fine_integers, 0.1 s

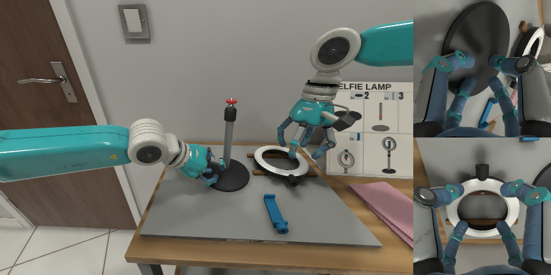R 492 -216 128, 0 0 -100, 71 70 0, 60, tips 0 -37 123, 36 0 123, 0 37 123, -36 0 123. L 493 -3 50, 43 -61 -66, 85 2 53, 28, tips 0 21 123, 21 0 123, 0 -21 123, -21 0 123. Base. Head 3 29. Camera 166 5 331, 88 4 -48, 5 -100 0
49187,-21585,12812,-12067,-28969,5,5972,0,-3650,12316,3648,0,12323,0,3662,12316,-3619,0,12272,49337,-301,4963,17595,14728,-881,2786,0,2066,12311,2093,0,12329,0,-2060,12329,-2061,0,12319,0,0,0,483,4978

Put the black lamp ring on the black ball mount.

49342,-21480,11430,-12096,-28948,6,5942,0,-3613,12297,3621,0,12317,0,3644,12312,-3581,0,12258,49328,-237,4142,17650,14815,-857,4383,0,2089,12280,2794,0,12603,0,-3603,12768,-2094,0,12331,-7,0,0,462,4975
